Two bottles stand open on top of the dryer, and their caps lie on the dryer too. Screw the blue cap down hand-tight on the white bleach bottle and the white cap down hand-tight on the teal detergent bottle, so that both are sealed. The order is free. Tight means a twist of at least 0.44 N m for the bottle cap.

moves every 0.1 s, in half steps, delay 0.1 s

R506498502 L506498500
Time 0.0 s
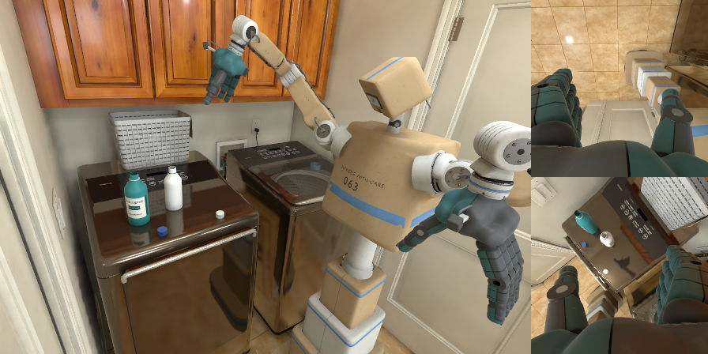C524 R455534522457590506507497600156t500404681i543593684m514593684r486593684l457593684e536514569 L605590351500600500443500582157t500597680i543407683m514407683r486407683l457407683e687529337

R506492502e502490498 L506492500e498506494
R504478502e504474496 L506480500e495508484
R504462500e504456496 L508464498e495494484
R506450500e508444494 L508452498e495478488
R506446500e514436491 L508446498e494474490
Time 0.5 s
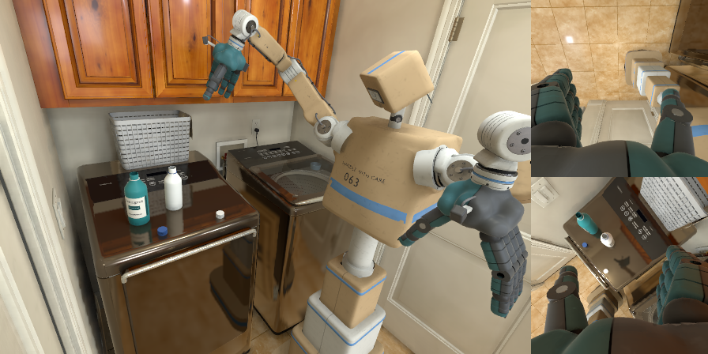C524 R455526522457590506507497600156t500404681i543593684m514593684r486593684l457593684e537506568 L605581351500600500443500582157t500597680i543407683m514407683r486407683l457407683e686526335

R506446502e515436489 L508446500e494476490
R506454502e506450494 L508456500e494476492
R504468502e488474505 L506470498e498472494
Re486492505
hold
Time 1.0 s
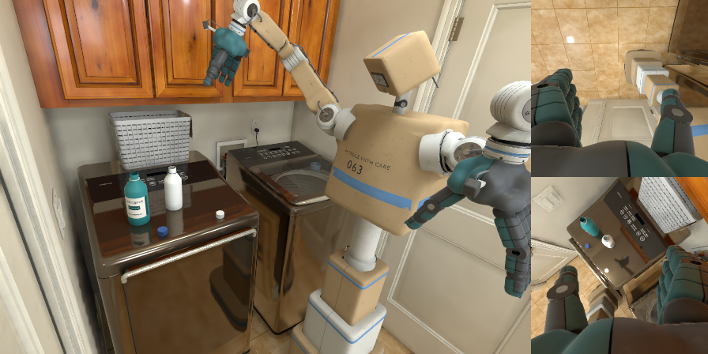C524 R455518522457590506507497600156t500404681i543593684m514593684r486593684l457593684e536497569 L605573351500600500443499582157t500597680i543407683m514407683r486407683l457407683e685519333

L506498502
hold
hold
hold
R502504500500498500500
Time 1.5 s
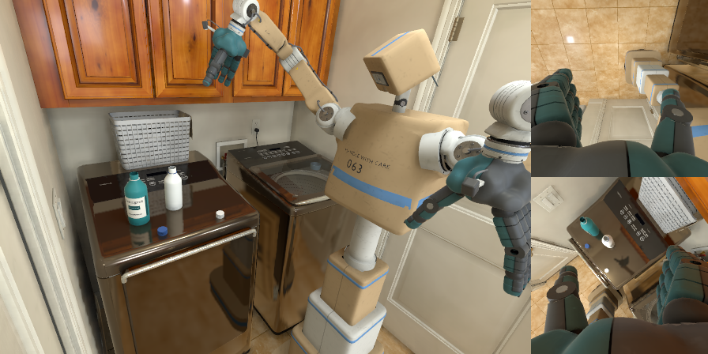C524 R455518522457590506507497600156t500404681i543593684m514593684r486593684l457593684e536497569 L605573351500600500443500582157t500597680i543407683m514407683r486407683l457407683e685520333

R492518498500496498500 Le502496502
R480538495502492498500
R472556495502486496500
R466574490502482494500e460546502
R461588484504480494500e460550500 Le502500504
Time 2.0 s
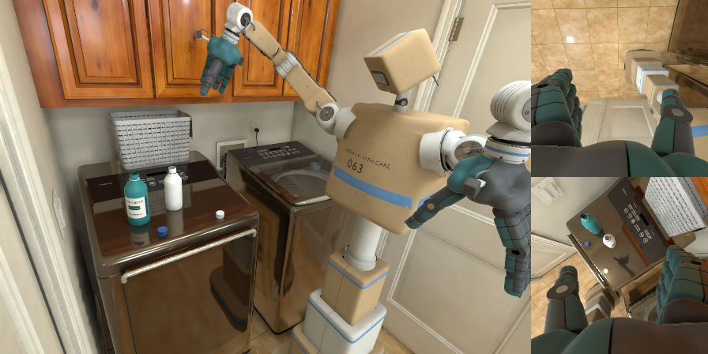C524 R447533519460592503495495600156t500404681i543593684m514593684r486593684l457593684e528506570 L604573351500600500443499582157t500597680i543407683m514407683r486407683l457407683e685520333

R463600480504478496500e450564502
R467608474502476496500e446580502
R473614469500476494500e450592498 Le500502502
R480616465500474496500e452596496
R486612463500476498500
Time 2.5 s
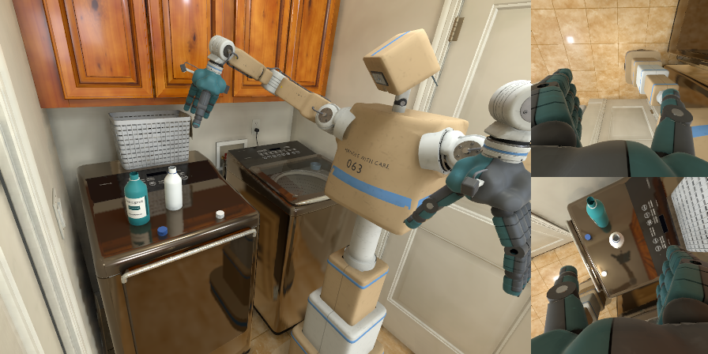C524 R438560512465594496474494596156t500404681i543593684m514593684r486593684l457593684e516526570 L604573351500600500443500582157t500597680i543407683m514407683r486407683l457407683e685519333

R492602464498478498500 Le500502500
R498590464498480498500
R503574468498484500500
R505558474498488500500
R505536482498492500500 Le500502500
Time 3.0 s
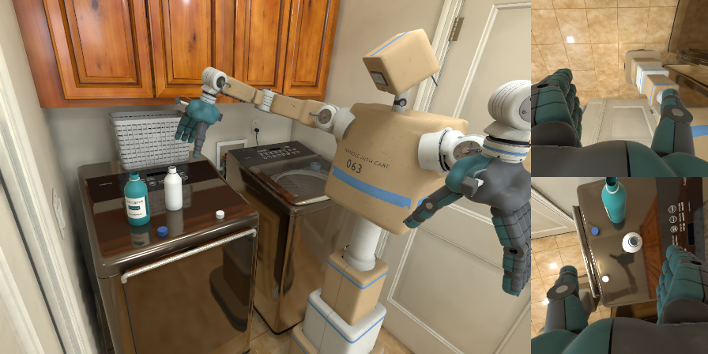C524 R436585502468594489457496590156t500404681i543593684m514593684r486593684l457593684e511546568 L604573352500600500443500582157t500597680i543407683m514407683r486407683l457407683e685520333

R506516490
R506502498500498500500
Le500504498
hold
hold
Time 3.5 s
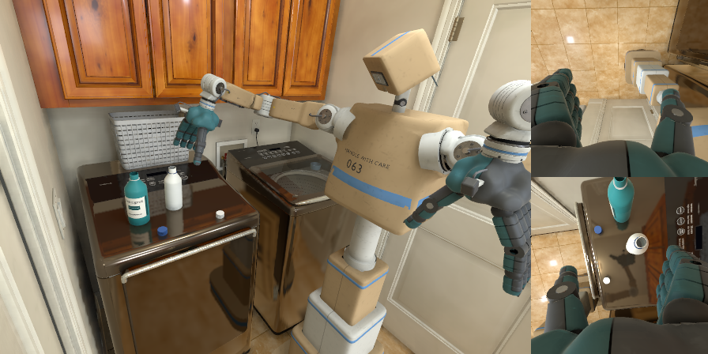C524 R436587501469594489456496590156t500404681i543593684m514593684r486593684l457593684e510549567 L604573351500600500443500582157t500597680i543407683m514407683r486407683l457407683e685518334

hold
hold
R508496502
R510494502
hold
R506494502
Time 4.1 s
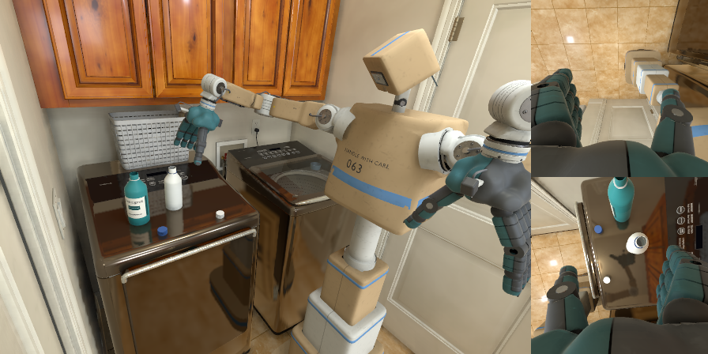C524 R436587501469594488456496590156t500404681i543593684m514593684r486593684l457593684e510548568 L604573351500600500443500582157t500597680i543407683m514407683r486407683l457407683e685520333

Le502498502
hold
R504500500t500503500i500497500m500497500r500497500l500497500
R505512486500504498500t500508500i500491500m500491500r500491500l500491500
R502528466500506496500t500511500i500488500m500488500r500488500l500488500 Le500502500
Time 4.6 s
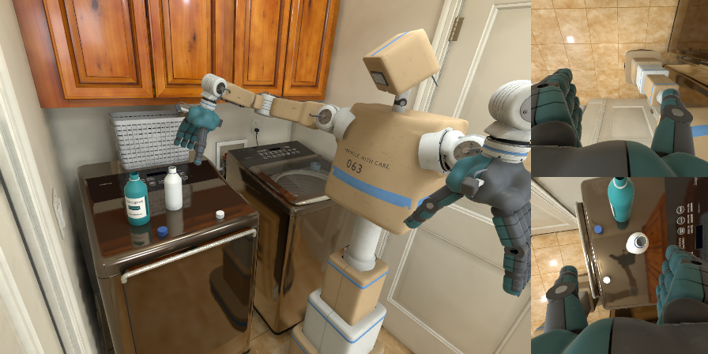C524 R436588500469594489457497590156t500407681i543589684m514589684r486589684l457589684e509551566 L605573352500600500443500582157t500597680i543407683m514407683r486407683l457407683e685520333

R491550444500508494500t500510500i500489500m500489500r500489500l500489500
R479566429498512494500t500510499i500489500m500489500r500489500l500489500
R470576423498516492500t500509499i500489500m500489500r500489500l500489500 Le500502500
R464580422500518490500t500509499i500490499m500490499r500490499l500490499
R465586426501522488500t500510499i500490499m500490499r500490499l500490499
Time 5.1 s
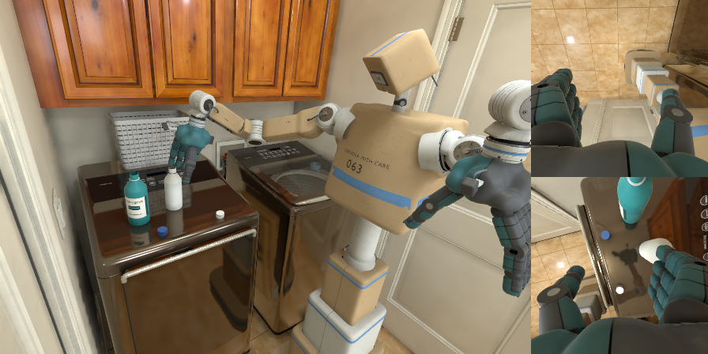C524 R429607482476597491468501595124t500422681i543571684m514571684r486571684l457571684e499581538 L604573351500600500443500582157t500597680i543407683m514407683r486407683l457407683e685519333

R467588432503524488500t500511500i500489500m500489500r500489500l500489500
R465594440505528488500t500511500i500488500m500488500r500488500l500488500
R464594448509528488500t500511500i500487500m500487500r500487500l500487500
R464588458509526488500t500511500i500488500m500488500r500488500l500488500
R465576470508522490500t500511500i500488500m500488500r500488500l500488500
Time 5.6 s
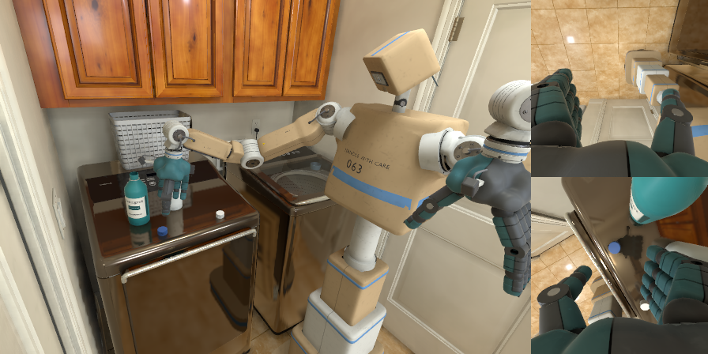C524 R420632467490599500492499600092t500436681i543554683m514554683r486554683l457554683e496590507 L604573351500600500443500582157t500597680i543407683m514407683r486407683l457407683e685519333

R471566483508518492500t500511500i500488500m500488500r500488500l500488500 Le500502500
R476554491506512496500t500511500i500495500m500495500r500495500l500495500
R486540499504508500500t500511500i500495500m500495500r500495500l500495500
R494528504504504502500t500501500i500499500m500499500r500499500l500499500
R498514504502502502500t500505500i500495500m500495500r500495500l500495500 Le500506498
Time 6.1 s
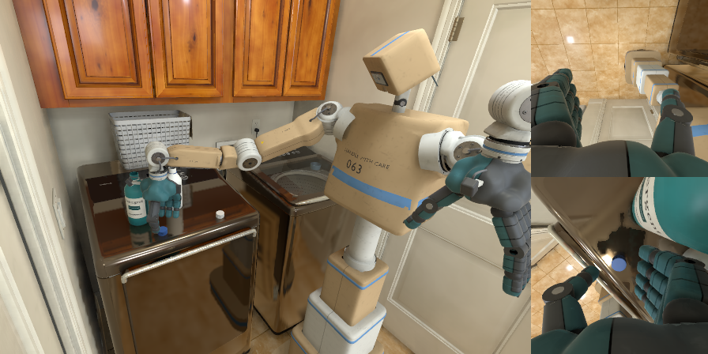C524 R414647464496600506501494600069t500448681i543543684m514543684r486543684l457543684e493584493 L604573351500600500443500582157t500597680i543407683m514407683r486407683l457407683e685519333

Rt500503500i500499500m500499500r500499500l500499500
Rt500505500
Rt500505500
Rt500506499i500498500m500498500r500498500l500498500
Rt500512498i500495499m500495499r500495499l500495499
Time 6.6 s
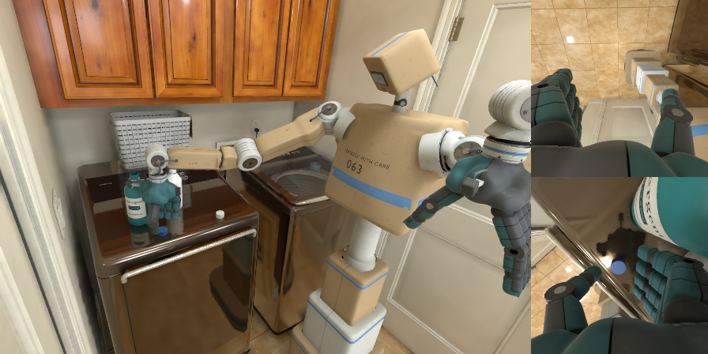C524 R414647463495600506502494600061t500454680i543541684m514541684r486541684l457541684e493584493 L604573351500600500443500582157t500597680i543407683m514407683r486407683l457407683e685518334

R502498504t500502500i500499500m500499500r500499500l500499500
Rt500499500i500502500m500502500r500502500l500502500
hold
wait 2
Rt500500501i500499500m500499500r500499500l500499500
R504498502t500505500i500495500m500495500r500495500l500495500
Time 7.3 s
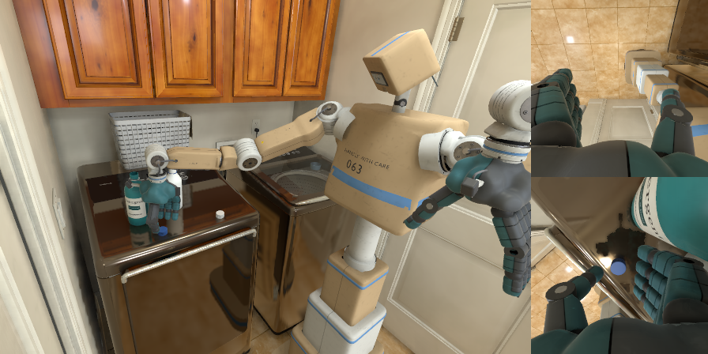C524 R413647464495600506502494600060t500455680i543541683m514541683r486541683l457541683e493584493 L604573351500600500443500582157t500597680i543407683m514407683r486407683l457407683e685519334

R506502502t500505500 Le500504498
R508506500t500503500i500499500m500499500r500499500l500499500
R508508500t500502500i500498500m500498500r500498500l500498500
R508508502t500504499i500498500m500498500r500498500l500498500
R508508502t500509498i500496499m500496499r500496499l500496499 Le500504498
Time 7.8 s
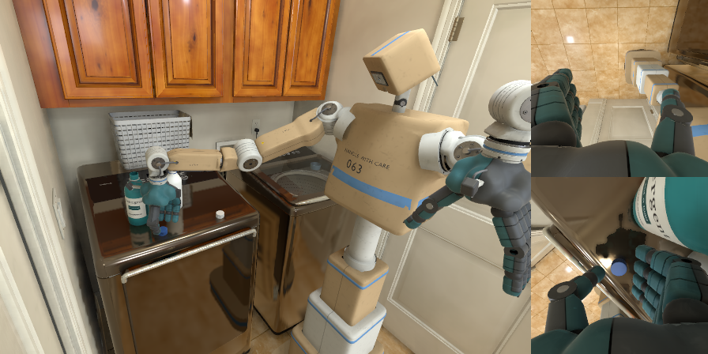C524 R414650463495600507502494600051t500460680i543537683m514537683r486537683l457537683e494585493 L604573351500600500443500582157t500597680i543407683m514407683r486407683l457407683e685519333

R506508502t500502500i500499500m500499500r500499500l500499500
R506508502t500499500
R504508502t500497501
R504506502
R504506502
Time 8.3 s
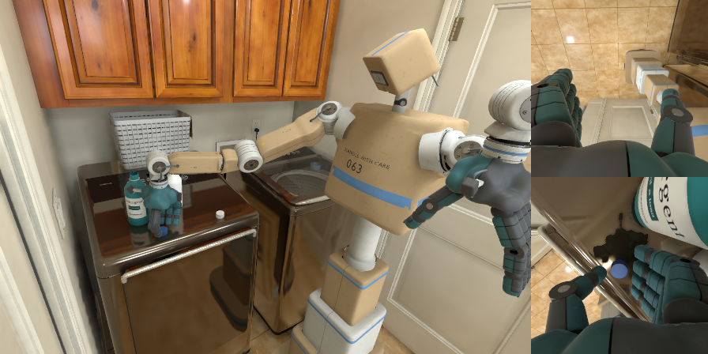C524 R414653463495600506502494600049t500461680i543536683m514536683r486536683l457536683e494585492 L604573351500600500443500582157t500597680i543407683m514407683r486407683l457407683e685519333

R506506504
R504506504
R502506504
R504506502
R504506502
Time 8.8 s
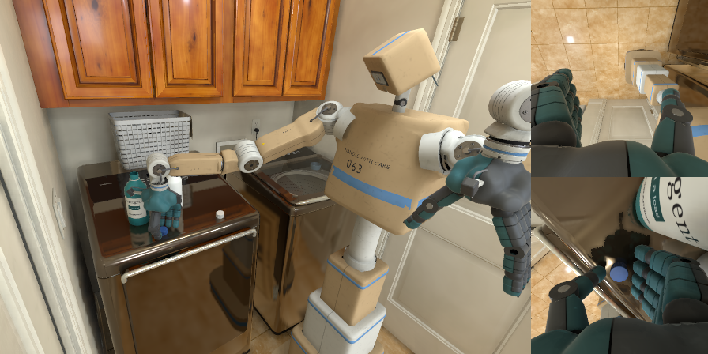C524 R414656464495600506502494600050t500461680i543536683m514536683r486536683l457536683e494586492 L604573351500600500443500582157t500597680i543407683m514407683r486407683l457407683e685519333

R504506504
R506496502
hold
hold
hold
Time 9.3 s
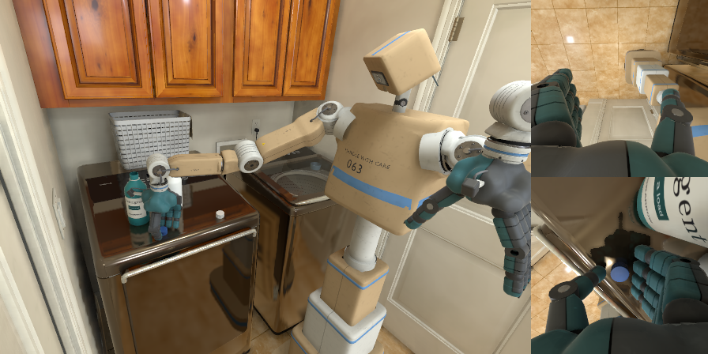C524 R414656463495600507502493600050t500461680i543536683m514536683r486536683l457536683e494586492 L604573351500600500443500582157t500597680i543407683m514407683r486407683l457407683e685519333

hold
hold
R506496504t500504500i500496500m500496500r500496500l500496500
R506496506t500509500i500491500m500491500r500491500l500491500
Rt500512500i500488500m500488500r500488500l500488500
R506492502t500512500i500488500m500488500r500488500l500488500
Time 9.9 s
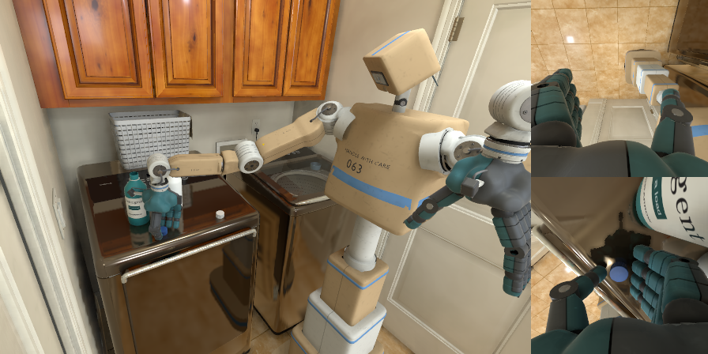C524 R415656464495600507502493600040t500465680i543531683m514531683r486531683l457531683e495586492 L604573351500600500443500582157t500597680i543407683m514407683r486407683l457407683e685519333

R506474502498496502500t500512500i500488500m500488500r500488500l500488500
R508450506498490502500t500503499i500499500m500499500r500499500l500499500
R517434513498478504500t500511495i500498498m500498498r500498498l500498498
R527428513496466506500t500520492i500495497m500496497r500496497l500495497
R533424518496454510500t500521492i500493497m500493497r500493497l500493497
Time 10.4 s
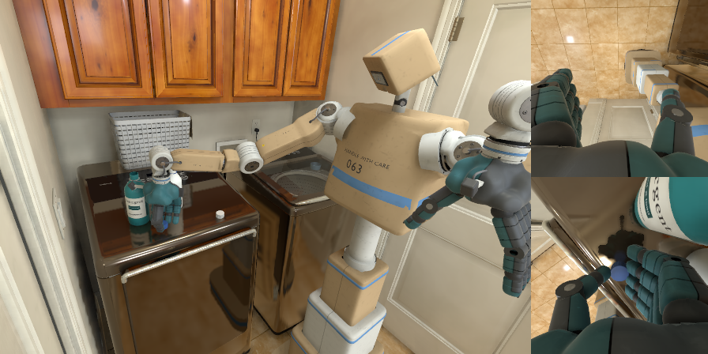C524 R417643465491600503486495599026t500473679i543524683m514524683r486524683l457524683e497591502 L604573351500600500443500582157t500597680i543407683m514407683r486407683l457407683e685519333

R535420520495446512500t500520493i500491497m500490497r500490497l500491497
R535412528499436514500
R532404534503428518500
R522400543509426518500
R514398553515426517500
